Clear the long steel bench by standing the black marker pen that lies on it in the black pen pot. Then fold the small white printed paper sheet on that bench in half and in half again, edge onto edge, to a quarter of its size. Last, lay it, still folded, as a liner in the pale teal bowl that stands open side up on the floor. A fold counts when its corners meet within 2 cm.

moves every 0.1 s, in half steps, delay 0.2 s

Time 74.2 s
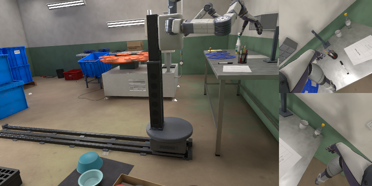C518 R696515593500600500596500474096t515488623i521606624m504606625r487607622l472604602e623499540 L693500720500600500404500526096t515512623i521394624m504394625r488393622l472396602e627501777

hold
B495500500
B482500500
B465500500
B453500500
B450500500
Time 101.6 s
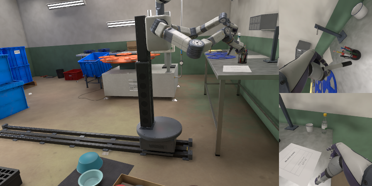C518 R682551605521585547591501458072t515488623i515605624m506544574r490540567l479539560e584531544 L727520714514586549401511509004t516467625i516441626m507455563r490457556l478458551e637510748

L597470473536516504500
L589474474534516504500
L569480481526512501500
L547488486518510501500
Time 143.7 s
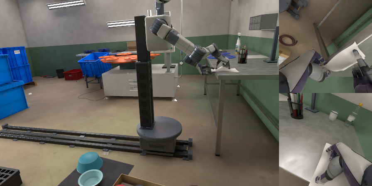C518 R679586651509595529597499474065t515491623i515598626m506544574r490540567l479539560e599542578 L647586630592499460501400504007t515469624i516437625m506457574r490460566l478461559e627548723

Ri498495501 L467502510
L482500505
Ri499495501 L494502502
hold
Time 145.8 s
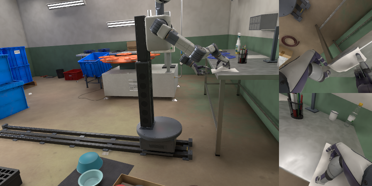C518 R679586651509595529597499474066t516491622i516599625m506544574r490540567l479539560e599542578 L639586633592499460501400505008t515470624i515436625m506457574r490460566l478461559e624550723

R500474498t499498501 L503492520455500512500t500503500
R500460496500506502500t500497500i500499500 L503490526443500515500
R498456494500512502500t500497500i500510498e512480497 L502488530433502517500
R496462492498518502500i500513498 L502490532427502518500
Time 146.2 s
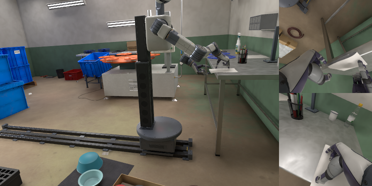C518 R679583651507596529596500474063t515490623i515592627m506544574r490540567l479539560e599542578 L640585636592496461508404527023t515480624i515427625m506456574r490460566l478461559e622550732

R497470486498524504500 L504488534425502520500e453484590
R495480482498532504500i501505499 L506490534425500520500e448490579
R495484480498536504500 L508492532425500518500e443498565
R495486478496538502500 L508494532425500518500e441504553
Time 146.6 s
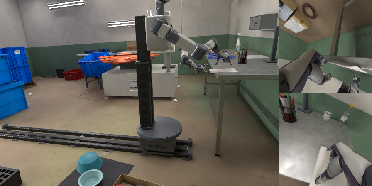C518 R678576649510596527592502461071t515488623i515604624m506544574r490540567l479539560e601539578 L641582642593490464519430568023t515480624i515427625m506456574r490460566l478461559e614547750

R495486478496536502500 L508496532425502518500e452504538
R495486478496536504500 L508498532425502520500e469504522
R493488480496536504500 L508502530425500520500e484506507
R495486478496538504500 L508502530423500520500
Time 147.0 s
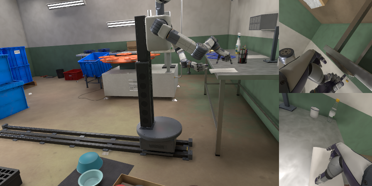C518 R677573644514596522580502440072t515488623i516606624m506544574r490540567l479539560e602539581 L642581649595486471525474593023t515480624i515427625m506456574r490460566l478461559e604547760

R495486478496538504500 L508504530423500520500
R495486480496538504500 L508504530425500518500
R495488480496536504500 L508508530425500520500
R495488482496532502500e513482515 L506512530423500520500
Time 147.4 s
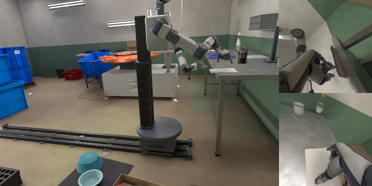C518 R676571640516597516562502422072t515488623i516606624m506544574r490540567l479539560e604538585 L644581655596486478525526593023t515480624i515427625m506456574r490460566l478461559e602549760

R497490482496528502500e516474505 L508514532423500520500
R497492488498522502500e516474501 L508514532425500520500
R498496492500514502500e512482503 L510516533427498520500
Re506490500 L510518531427498520500
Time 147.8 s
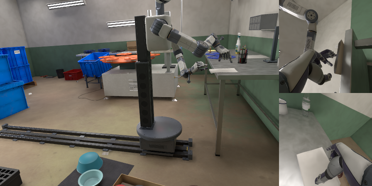C518 R675568636518598510544501410072t515488623i516606624m506544574r490540567l479539560e606535588 L646583662598489483519571568023t515480624i515427625m506456574r490460566l478461559e599555754

R500498498500502500500 L510518531427498520500
L509518528435498519500
L507514524445498517500
L505512516459498512500
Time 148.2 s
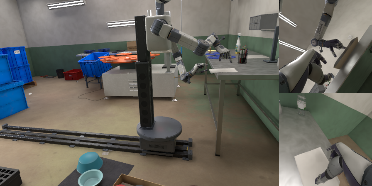C518 R675568635518598509539501408072t515488623i516606624m506544574r490540567l479539560e607533588 L647587668599495487508596526023t515480624i515427625m506456574r490460566l478461559e596562747

L505508512472498509500
hold
L500500502496498502500
L500500500
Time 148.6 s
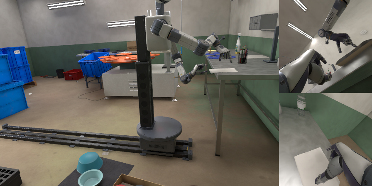C518 R675568635518598509539501408072t515488623i516606624m506544574r490540567l479539560e607533588 L648589671599500488501600501023t515480624i515427625m506456574r490460566l478461559e593565743

hold
hold
hold
hold
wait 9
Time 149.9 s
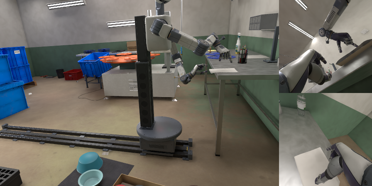C518 R675568635518598509539501408072t515488623i516606624m506544574r490540567l479539560e607533588 L648589671599500489500600500023t515480624i515427625m506456574r490460566l478461559e592565743

hold
R496516502e502496496
R494532502e500496492
R490554501500498500500e494508492
R486566501e486522495
R486570503500496502500
R490560501
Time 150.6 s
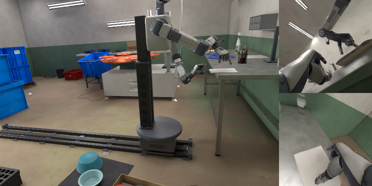C518 R674573636518598509540501408072t515488623i516606624m506544574r490540567l479539560e607533587 L648589671599500489500600500023t515480624i515427625m506456574r490460566l478461559e592565743

R494546502
R498534500
R502520500
R502512500500496498500
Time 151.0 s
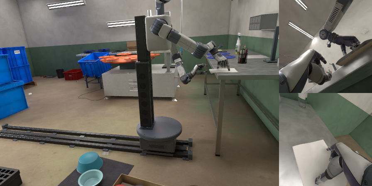C518 R672585636517598509541501409072t515488623i516606624m506544574r490540567l479539560e604538588 L648589671599500489500600500023t515480624i515427625m506456574r490460566l478461559e592565743

R504510504500486500500
R508510508502476500500t500499500i500499500
R513510513502466498500
R513510515502460498500
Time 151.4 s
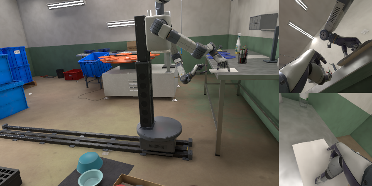C518 R672587636518598510544501410072t516488623i515606623m506544574r490540567l479539560e604539587 L648589671599500489500600500023t515480624i515427625m506456574r490460566l478461559e592565742

R513510515502458498500i500498501e500490468
R513510517502458498500
R513510517502456498500
R511510519504456498500t498499499
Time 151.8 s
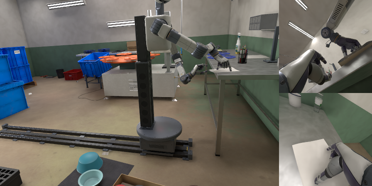C518 R675587639517597515564501423072t516488623i515606623m506544574r490540567l479539560e603538582 L648589671599500489500600500023t515480624i515427625m506456574r490460566l478461559e592565743

R511512517504456498500
R509512518504458498500
R507510518504458500500t498499499
R505510520504458500500i500498500e499488480
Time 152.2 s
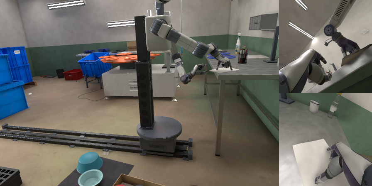C518 R677587642514597521583500445072t516488623i515606623m506544574r490540567l479539560e603536577 L648589671599500489500600500023t515480624i515427625m506456574r490460566l478461559e592565743

R505510520504456500500
R503510520504456500500t500499500i501497501e497496484
R499510522504456502500t499501500i501495501e495502488
R497510522504458502500t499503500i501493502e497498490
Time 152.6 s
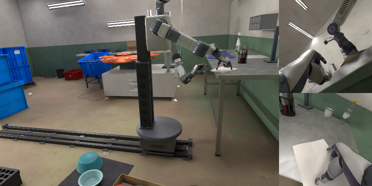C518 R679587646508596526595500470073t515487622i515607623m506544574r490540567l479539560e603534573 L648589671599500489500600500023t515480624i515427625m506456574r490460566l478461559e592565743

R497510524504456502500t498503501i500492503e502490494
R497510524504456502500t499506502i500490503e506486496
R497510524504456502500t499506502i500489503e508484498
R497510524504458502500t499505501i500489503e512484505
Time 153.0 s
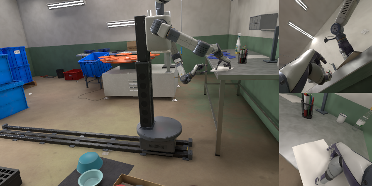C518 R678587651500595530600500498072t515488622i516605623m506544574r490540567l479539560e603532571 L648589671599500489500600500023t515480624i515427625m506456574r490460566l478461559e592565743

R499512524504458504500t499503500i500491502
R499512524504458504500t499502500i500492502
R499514520504464504500
R499514516502474504500
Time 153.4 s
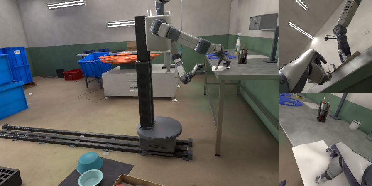C518 R678586655492595531597500526065t515491623i516599626m506544574r490540567l479539560e605529571 L648589671599500489500600500023t515480624i515427625m506456574r490460566l478461559e592565743

R497514510500486504500t500501500
hold
Ri499496500
R498514500498498504500i499497500
